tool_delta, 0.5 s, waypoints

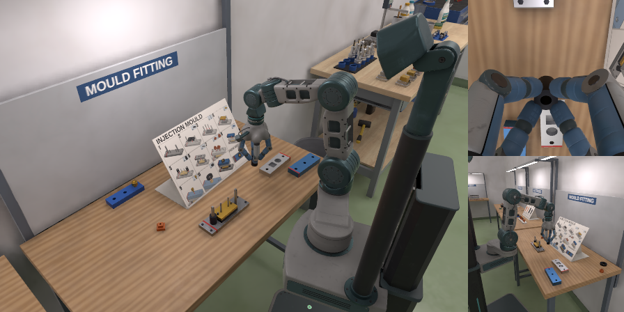R 75 808 1101, 0 100 1, -7 -1 100, 20, tips 0 -19 157, 19 0 157, 0 20 157, -20 0 157. Base. Camera 1819, 0 59 81, 100 1 0

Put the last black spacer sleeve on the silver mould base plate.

R583389516501500500485t500511495i484500492m499481491r518500491 B500500500
